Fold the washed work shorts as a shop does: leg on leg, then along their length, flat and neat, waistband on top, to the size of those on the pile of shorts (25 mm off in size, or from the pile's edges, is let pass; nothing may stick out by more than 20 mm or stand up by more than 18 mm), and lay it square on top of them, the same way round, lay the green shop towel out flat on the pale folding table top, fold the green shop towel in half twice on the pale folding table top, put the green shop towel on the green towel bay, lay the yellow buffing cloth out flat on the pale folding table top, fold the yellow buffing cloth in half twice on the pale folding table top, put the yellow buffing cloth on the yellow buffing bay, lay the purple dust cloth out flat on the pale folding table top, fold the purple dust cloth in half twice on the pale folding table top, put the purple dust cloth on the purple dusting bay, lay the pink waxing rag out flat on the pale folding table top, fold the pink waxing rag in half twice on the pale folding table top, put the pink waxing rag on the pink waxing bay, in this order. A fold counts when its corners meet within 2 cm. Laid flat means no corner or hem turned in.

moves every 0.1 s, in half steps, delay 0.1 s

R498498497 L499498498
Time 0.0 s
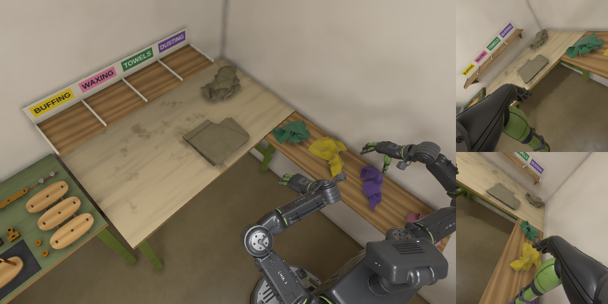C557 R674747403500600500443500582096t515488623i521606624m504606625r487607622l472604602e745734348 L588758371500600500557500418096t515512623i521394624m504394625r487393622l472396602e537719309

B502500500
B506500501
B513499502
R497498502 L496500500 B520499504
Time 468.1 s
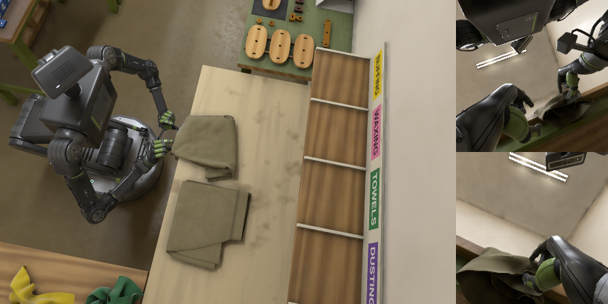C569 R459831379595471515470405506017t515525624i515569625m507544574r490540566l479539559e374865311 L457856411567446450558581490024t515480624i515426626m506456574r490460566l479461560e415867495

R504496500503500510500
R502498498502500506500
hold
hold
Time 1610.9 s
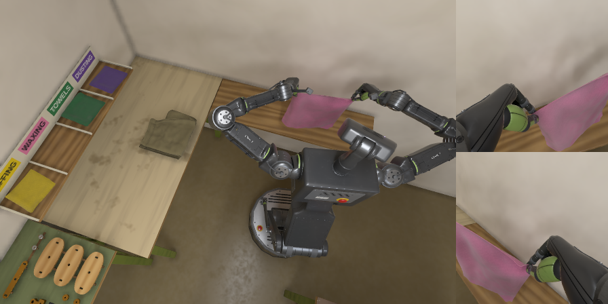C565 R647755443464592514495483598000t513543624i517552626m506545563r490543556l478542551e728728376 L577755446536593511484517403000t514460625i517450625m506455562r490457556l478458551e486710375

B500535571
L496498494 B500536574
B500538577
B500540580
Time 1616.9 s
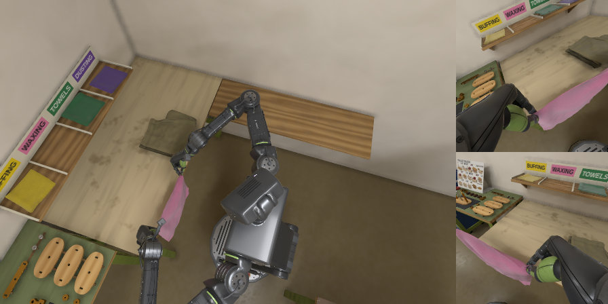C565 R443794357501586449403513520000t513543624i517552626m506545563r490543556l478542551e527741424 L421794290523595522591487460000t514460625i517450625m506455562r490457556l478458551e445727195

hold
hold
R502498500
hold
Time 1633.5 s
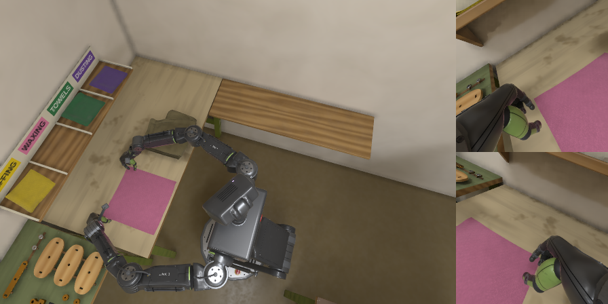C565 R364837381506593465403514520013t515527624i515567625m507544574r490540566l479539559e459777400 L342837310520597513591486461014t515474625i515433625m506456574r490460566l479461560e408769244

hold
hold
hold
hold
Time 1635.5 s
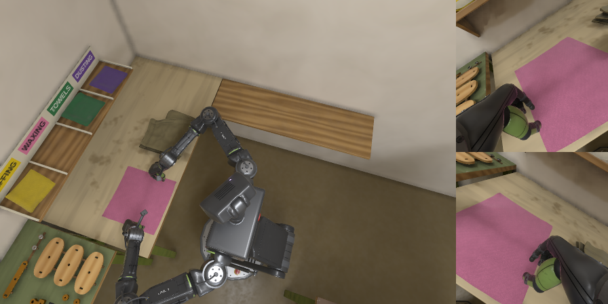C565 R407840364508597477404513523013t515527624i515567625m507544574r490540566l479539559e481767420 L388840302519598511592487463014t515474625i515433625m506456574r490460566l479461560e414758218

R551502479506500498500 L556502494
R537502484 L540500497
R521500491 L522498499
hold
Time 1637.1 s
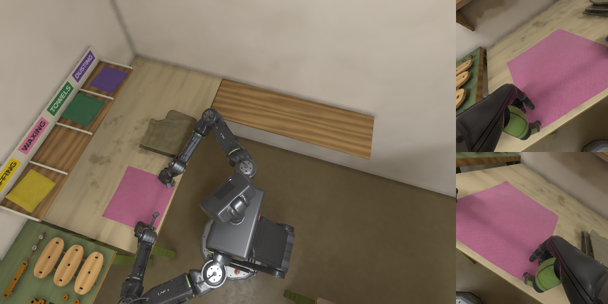C565 R417850360509597480404514524013t515527624i515567625m507544574r490540566l479539559e482772420 L398850301519598511592486463014t515474625i515433625m506456574r490460566l479461560e414766217

R504512500 L500512500e497502510
hold
hold
L502498498
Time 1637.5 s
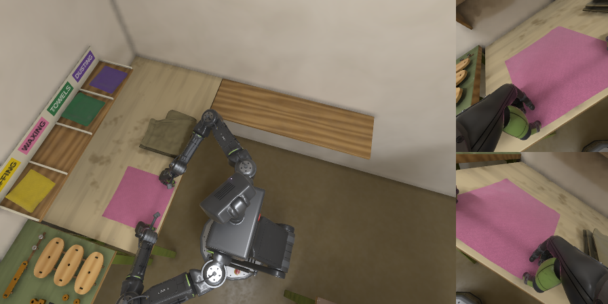C565 R417851360509597480404514524013t515527624i515567625m507544574r490540566l479539559e482773420 L398851301519598511592486463014t515474625i515433625m506456574r490460566l479461560e413766218

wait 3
R502500500
R502502500 L502500500
L502502500
R502504500 L502504500
hold
hold
R508502497i500501501 L508504497
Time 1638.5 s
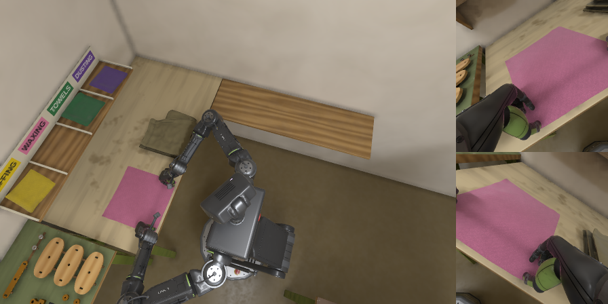C565 R417852360508598480404513524013t515527624i515566625m507544574r490540566l479539559e482773420 L398852301519598511592487463014t515474625i515434625m506456574r490460566l479461560e413766218

R520502495 L520504493
R528504492 L527504490
R531504490 L531504490
R531504488 L531504490
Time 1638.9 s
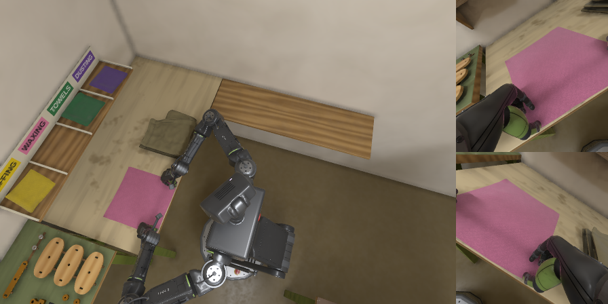C565 R420851359508598480404513524013t515527624i515567626m507544574r490540566l479539559e483774421 L401852300518598512592487463014t515474625i515434625m506456574r490460566l479461560e414767217

R529504490 L531504490
R529504490 L531504488i499499501
R529504490i500499499 L531504490
R524504492 L525504490
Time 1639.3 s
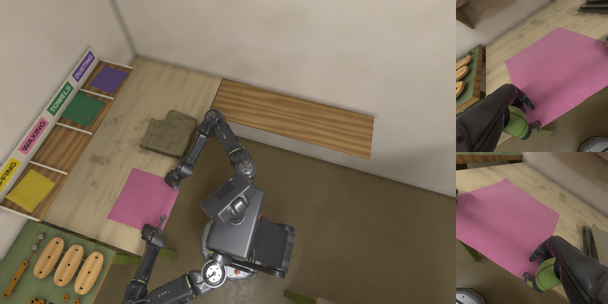C565 R426851358508598480404513524013t515527624i515567626m507544574r490540566l479539559e485775422 L407851298518598512592487463014t515474625i515433626m506456574r490460566l479461560e415768214

R514504495 L516506495i500501500
hold
R504502500 L506506498
hold
Li500501500
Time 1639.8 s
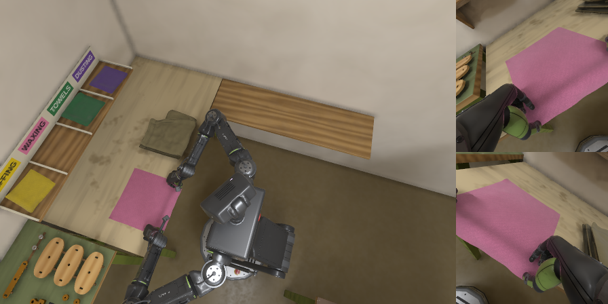C565 R428852357508598480404513524013t515527624i515566625m507544574r490540566l479539559e486775422 L409851298518598512592487463014t515474625i515433626m506456574r490460566l479461560e415769214

hold
Ri499500501
Ri499501501
R504494500 L506498496
R504486500 L508490495i500501499
R504480500 L506484498
R504478500 L504480500
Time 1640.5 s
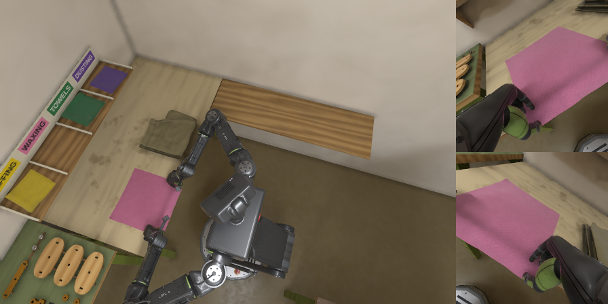C565 R428850357509597480404514524013t515527624i515567626m507544574r490540566l479539559e486775423 L409851297519598511592486463014t515474625i515434626m506456574r490460566l479461560e415768213

R504480500 L504480500i500499500
R502480498 L504480500
R502486498 L502486500
hold
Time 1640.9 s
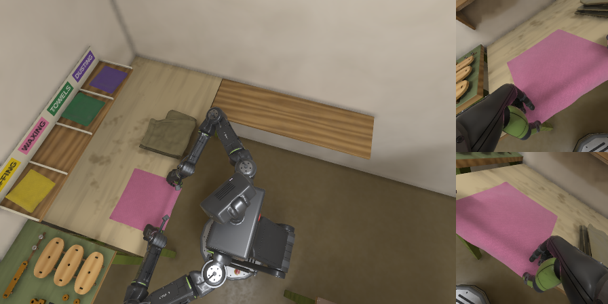C565 R428846357509598480404514524013t515527624i515567626m507544574r490540566l479539559e487772423 L410846297519598511592486463014t515474625i515434625m506456574r490460566l479461560e416766212

R502498500
hold
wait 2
R504496500502500504500t500491500i500509499 L504494496502500504500t500509500i500490501
R508494499503500512500t500479500i500521499 L506488496505500510500t500521500i500478501
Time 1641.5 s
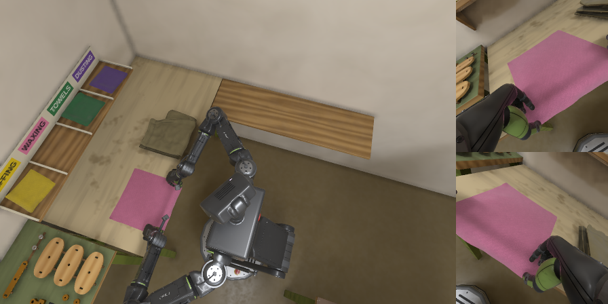C565 R428846357509597480404514524013t515527624i515567626m507544574r490540566l479539559e488772423 L410846297519598511592486463014t515474625i515434625m506456574r490460566l479461560e416766212

R510490497503498518500t500480500i500520500 L508486493507500516500i500480500
R512486497503498522500 L510484493509500521500
R514488497506498526500 L512484493512502525500e511518481
R516490499506498528500e522518507 L514488493512502525500
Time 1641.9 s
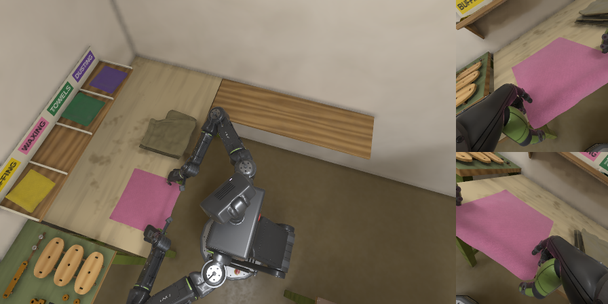C565 R430844357498598482403502523044t515507624i515588626m507544574r490540566l479539559e491774425 L410844296508598516593498462044t515493625i515412626m506456574r490460566l479461560e418768209

R516492497506498530500 L513492491514502525500
R514492499504498530500 L509494491514502527500
R516496499504498530500 L511498491514502527500
R516496499506498530500 L512496493514502527500
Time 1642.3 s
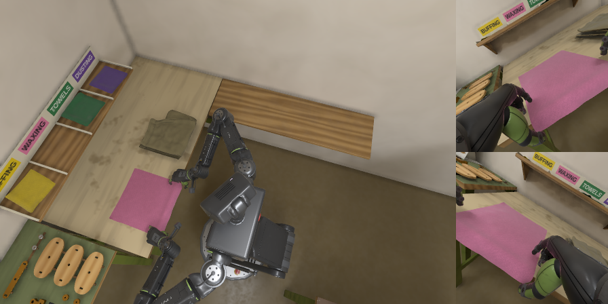C565 R432842357477596486404480521046t515505624i515588626m507544574r490540566l479539559e496779426 L412842295490596525590520462046t515495625i515411625m506456574r490460566l479461560e420773204

R514498497506498530500 L514498495514502527500
R512500497506498530500e514530499 L512500495514500527500e519550485
R514500497504500530500 L512500495512502527500
R514500495504498532500 L512500495512502527500
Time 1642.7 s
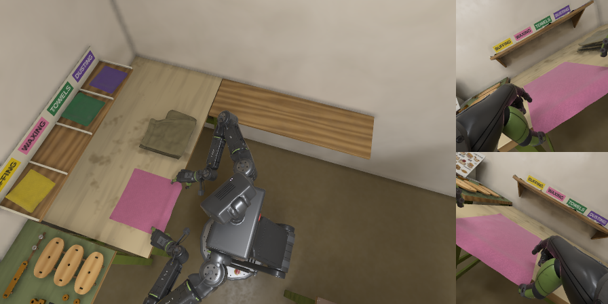C565 R434842357454588490412456519046t515505624i515588626m507544574r490540566l479539559e502788426 L414842294469588536583543464046t515495625i515411625m506456574r490460566l479461560e425785200

R514504495506498532500 L514502495514502527500e519544491
R514508497506498530500 L514508495514502527500e525550488
R514512497506498530500 L514514493514502529500
R514518497506498530500 L514518495514502529500
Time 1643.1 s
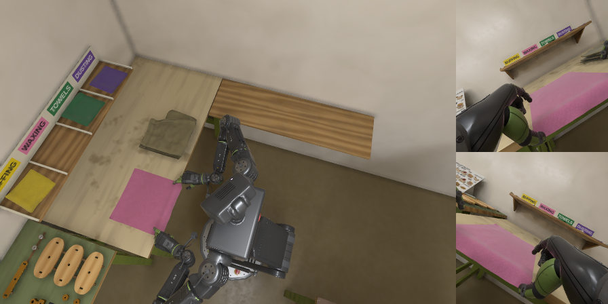C565 R436842356438578492422439516046t515505624i515588626m507544574r490540566l479539559e504794425 L416842294455578543573560467046t515495625i515411625m506456574r490460566l479461560e428793198

R512522497506498530500e497534486 L512522495512502527500e516544505
R510524497504496530500 L510524495512502527500e522546503
R506524498504496530500e503538484 L508524497514504527500
R506524498506498530500 L504524498514502527500
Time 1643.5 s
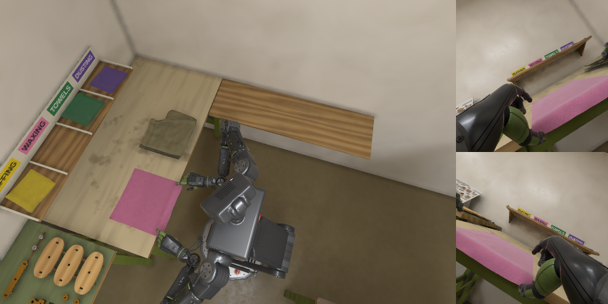C565 R438846356422563494437423512046t515505624i515588626m507544574r490540566l479539559e504801423 L417846293441563550558577473046t515495625i515411625m506456574r490460566l479461560e432802199

R504522500506500526500e503540480 L500522500512502523500
R500522500504500524500 L498520500509500521500
R498518500503500520500 L498516500507500518500
R498514500503500516500 L498514500507500514500
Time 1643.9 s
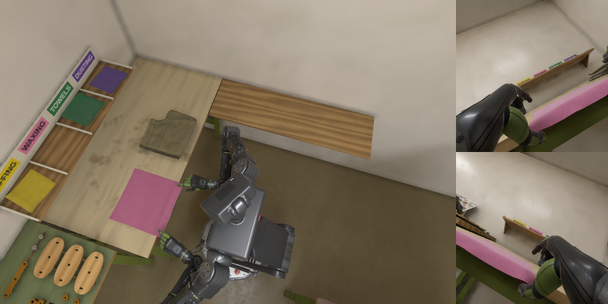C565 R438851356412546495453412508046t515505624i515588626m507544574r490540566l479539559e505810419 L417851293431546556543588480046t515495625i515411625m506456574r490460566l479461560e434809203

L498508500505500508500
L500502500
R500498500
hold
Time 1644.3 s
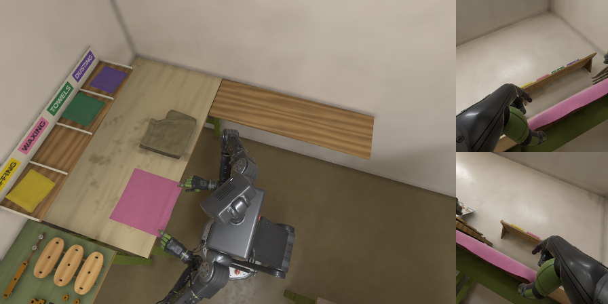C565 R438853356408540495460409507046t515505624i515588626m507544574r490540566l479539559e504812417 L417853293429540558537591483046t515495625i515411625m506456574r490460566l479461560e434812205

hold
hold
R500500500
L498498500
R500500500
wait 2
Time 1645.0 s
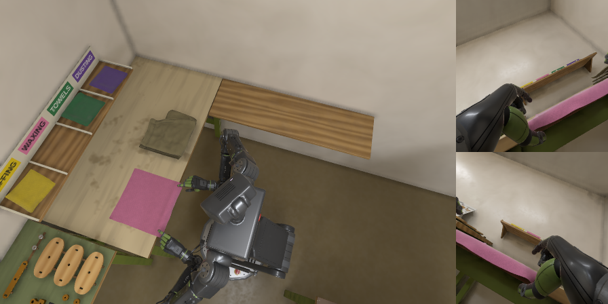C565 R437853356409540496460409507046t515505624i515588626m507544574r490540566l479539559e504812417 L416852293429540558537591482046t515495625i515411625m506456574r490460566l479461560e434812205

R498498500 L498500500
R494500500 L496502500
R488500503 L492504503
R486502505 L490504503
R484502507 L488504503
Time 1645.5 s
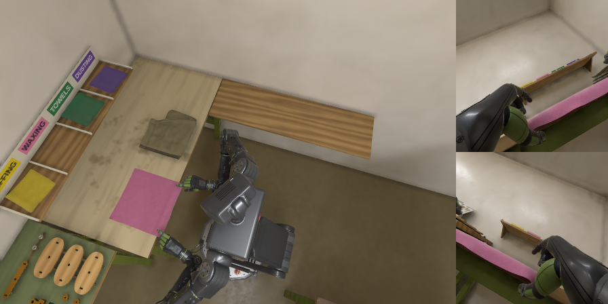C565 R436853356409540495460409507046t515505624i515588626m507544574r490540566l479539559e503812417 L415853293429540558537591482046t515495625i515411625m506456574r490460566l479461560e434812205

R484500505 L488504503
R482498505 L486502505
R482496505 L482500505
R482496505 L480498505
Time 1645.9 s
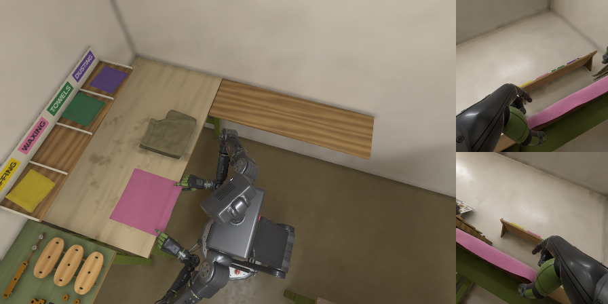C565 R432854358409540495460409507046t515505624i515588626m507544574r490540566l479539559e502812416 L412854294429540558537591482046t515495625i515411625m506456574r490460566l479461560e433812206

R482496505 L482496505
R486494505 L488494505
R494490502 L492492503
R498484502 L496484502
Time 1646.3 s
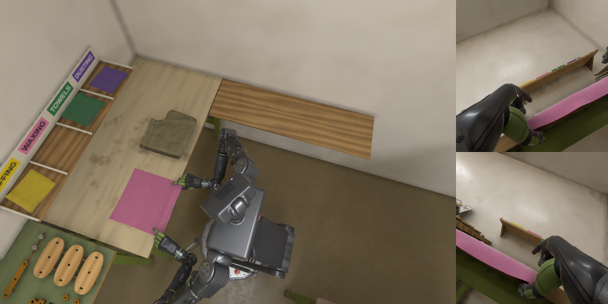C565 R428853359409540495460409507046t515505624i515588626m507544574r490540566l479539559e501811417 L408854295429540558537591482046t515495625i515411625m506456574r490460566l479461560e432811206

R500480500 L500478502
R502480500e498488506 L502480500e494488496
R504482500 L504482498
R504486500 L506486498
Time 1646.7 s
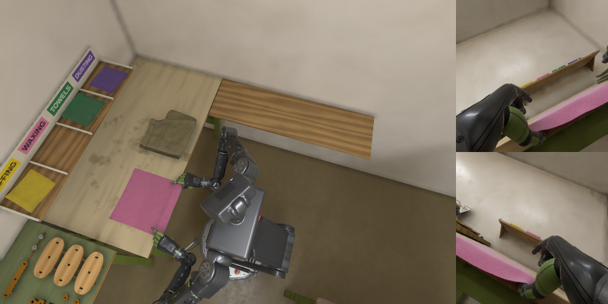C565 R428849359409540495460409507046t515505624i515588626m507544574r490540566l479539559e501809418 L408850296429540558537591482046t515495625i515411625m506456574r490460566l479461560e431809206

R504488500 L506490498
hold
hold
hold
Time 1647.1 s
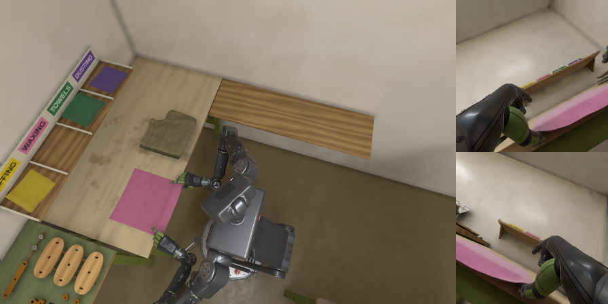C565 R429848359409540496460409507046t515505624i515588626m507544574r490540566l479539559e502808419 L409848295429540558537591482046t515495625i515411625m506456574r490460566l479461560e431808205

hold
R502498498500500498500t500513500i500489500 L500498500498500498500t500489500i500512500
R502500498500500496500 L500500500498500496500
R502500500497500492500t500512500i500490500 L500500500497500492500t500490500i500511500
R502502500497500488500t500502500i501498500 L500498498495500490500t500498500i500505500
R500502500497498488500t500506499i501494499m500500498r500501498l500500498 L500498498493500490500t500498500
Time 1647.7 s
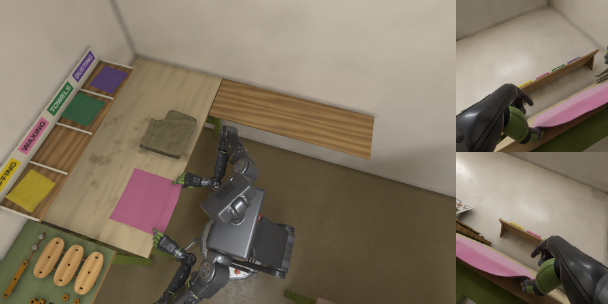C565 R429848359410544495456411508027t515518624i515577626m507544574r490540566l479539559e503807419 L409849295431544557541589481029t515484625i515424625m506456574r490460566l479461560e431807204

R500502498497498488500t500498500i500497500m500499500r500501500l500499500 L498500500493500490500t500498500
R500500498499500490500t500503500i500493499m500500499r500500499l500499500 L500500500495500490500i500503500
R500498500500500494500t500498500i500501500m500500501r500500501l500500501 L500498500498500494500t501494499i501508499m500500498r500500498l500500498
Rt500501500 Lt500499500i500499500m500501500r499500500l500499500
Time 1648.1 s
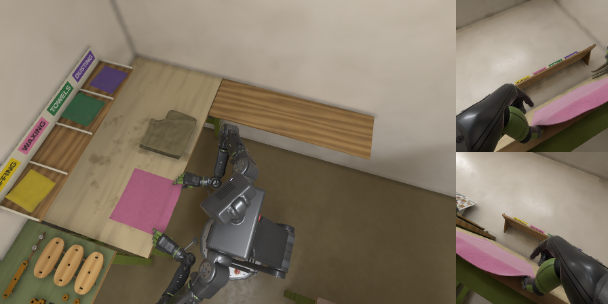C565 R429849359414551494449415509024t515519624i515573625m507543574r490541565l479539559e503805420 L408849295434551555547585477026t515482625i515426625m506456574r490460566l479461560e431805202

Rr500500501 Lr500500501l500500501
Li499496500m500500501l500500501
hold
Rt500505500i500496500 Lt500494500i500505500
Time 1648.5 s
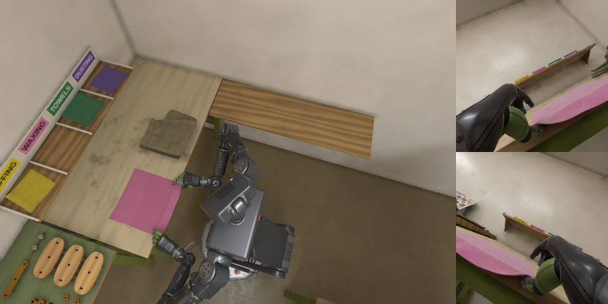C565 R429849359415552494448415509024t515519624i515575625m507544574r490541566l479539559e503805421 L408849295434552555547585477025t515481625i515426625m506457574r490460566l479461560e431805202

R504500500 L502500498i500504500
R504502500i500496500 L502502498t500493499i500504500
R504504500t500503500i500496500 L504504498t500494500i500505500
R504504498t500503500i500496500 L504502498
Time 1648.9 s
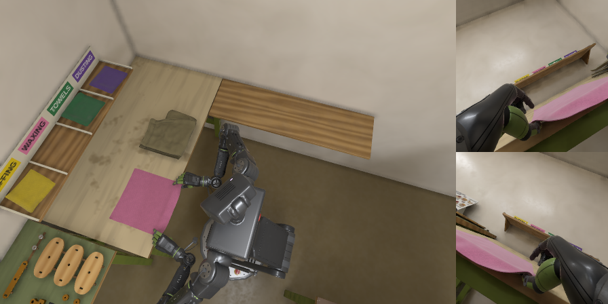C565 R429850359415552494448415509018t515524624i515570625m507544574r490540566l479539559e503805421 L408850295434552555547585477016t515474624i515430625m506456574r490460566l479461560e431805202

R504502498t500503500i500496500 L504502498t500496500i500505500
R504502498t500504500i500496500 L504502498t500495500i500505500
R506502498t500504500i500496500 L506502498t500495500i500505500
R506502500t500504500i500496500 L506502498t500495500i500505500
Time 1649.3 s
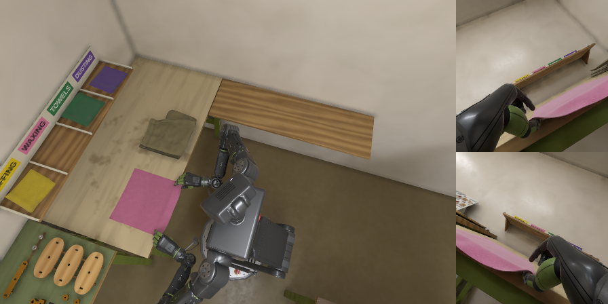C565 R430851358415552494448415509010t515529624i516565625m507544574r490540566l479539559e504806420 L409851295434551555547585477006t515468625i515437625m507456574r490460566l479461560e432806202

R504502500t500504500i500496500 L506504498t500495500i501505500
R504502500t500503500i500495500 L504504500t500495500i501505500
R504502498t499504500i500495500 L504502498t500495500i501505500
R504502498t499504500i500495500 L504502498t500495500i500505500
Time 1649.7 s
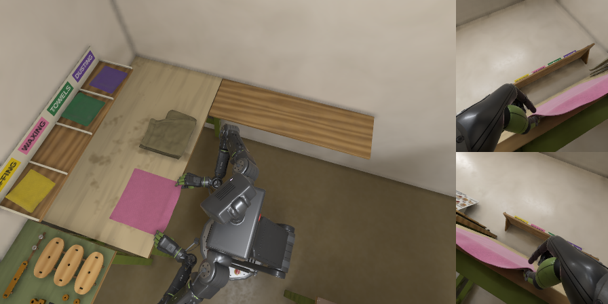C565 R430851358415552494448415509004t515532624i516560625m507544574r490540566l479539559e504806420 L410852294434552555547585477000t515463625i516442626m506456574r490460566l479461560e432806202

R504502498t500504500i501495500 L504502496t500495500i500505500
R504502500t500504500i500495500 Lt500494500i501505500
R504502500t500504500i500495500 L502500498t500493499i501507498
R502500500t500504500i501495499 Lt500492499i501508498
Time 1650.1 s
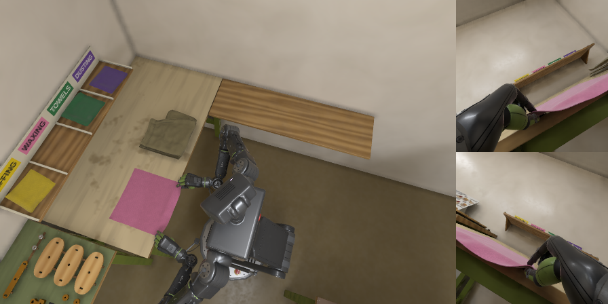C565 R431852358415552494448415509000t515537624i516554626m507544574r490540566l479539559e504807420 L410852294434551555547585477000t515461626i516445627m506456574r490460566l479461560e432807202

Rt500504500i501494498 Lt500491497i501508498r500500499
Rt500506500i501494498 Lt501484495i502513495m500500497r500500497l500500498
Rt500507500 Lt502482494i503516494l501500497
Rt501507498r500500499 Lm500500497r500500497
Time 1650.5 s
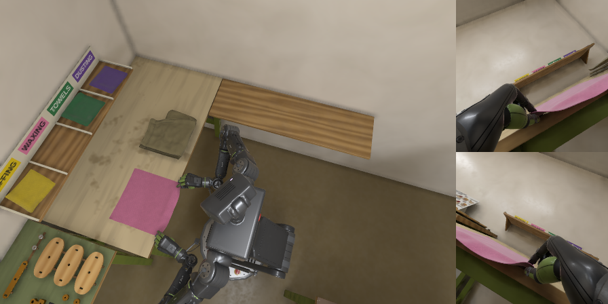C565 R431852358415552494448415509000t514538626i516554626m507544574r490540566l479539559e504807420 L410852294434552555547585477000t515461626i516445626m506456573r490460564l479461559e432807202

Rt502511496i502489497m500500497r500500497l500500498 Lm500500497r500500497l501499497
Rt502514494i503486495l501500497 Lm500500497
Rm500500497r500500497 Lm500500497r500500497l500500498
Rt501515495m500500497r500500497l501501497 Lm500500497r500500497l500500498
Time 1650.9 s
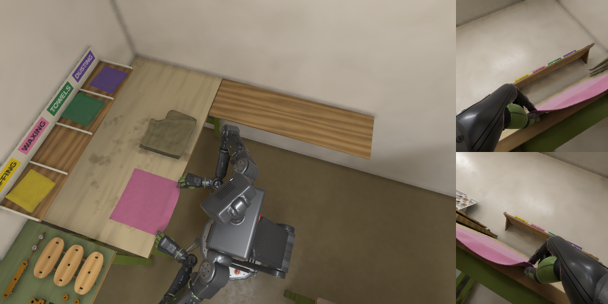C565 R431852358415552494448415509000t516538625i518552626m507544571r490540563l479539557e504807420 L410852294434552555547585477000t515461626i517445627m507456569r490460561l479460555e432807202

Rm500500497r500500497 Lm500500497l500500498
Rm500500497r500500497l500500498 Lm500500497r500499497l500499498
Rm500500497r500500497l500500498 Lm500500497l500499498
Rm500500497l500500498 Lr499499498
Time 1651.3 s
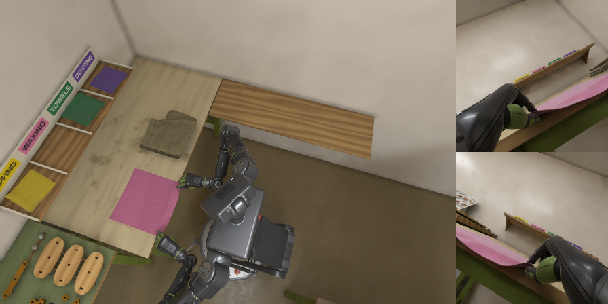C565 R431852358415552494448415509000t515539625i519553626m507544568r490540560l479540554e504807420 L410852294434552555547585477000t515461626i517445627m507456565r491459558l479460553e432807202

Rm500500497r500501497l500501498 Lm500499498r499499499l500499499
Rm500500497
Rm500501498l500501499 Lr500498499
Rm500501498r499501499l500501499
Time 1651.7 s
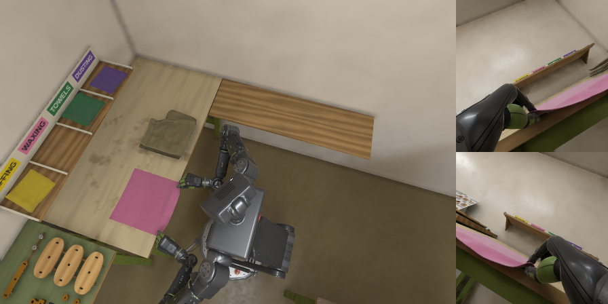C565 R431852358415552494448415509000t514540625i519553626m507545563r490541557l479541551e504807420 L410852294434552555547585477000t515461626i517445627m507455563r490457556l478458551e432807202

hold
Rr500501499
Rr500501499
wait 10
Ri500488496
hold
hold
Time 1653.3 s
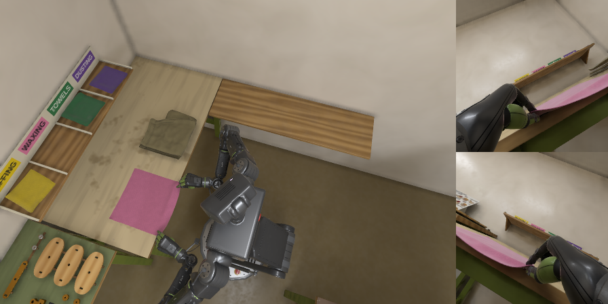C565 R431852358415552494448415509000t512540625i518552626m507545562r490543556l478542551e504807420 L410852294434552555547585477000t515461626i517445627m507455563r490457556l478458551e432807202

hold
hold
hold
hold
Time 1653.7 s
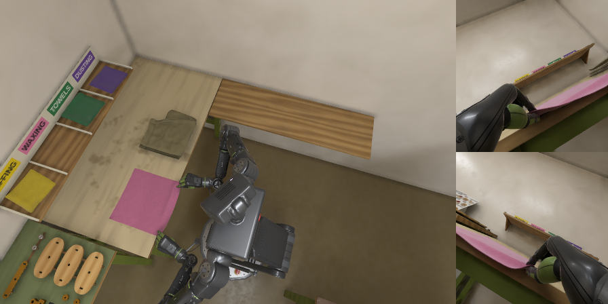C565 R431852358415552494448415509000t510540625i517551626m507545562r490543556l478542551e504807420 L410852294434552555547585477000t515461626i517445627m507455563r490457556l478458551e432807202

hold
hold
hold
hold
Ri501489496
hold
hold
Ri502489496
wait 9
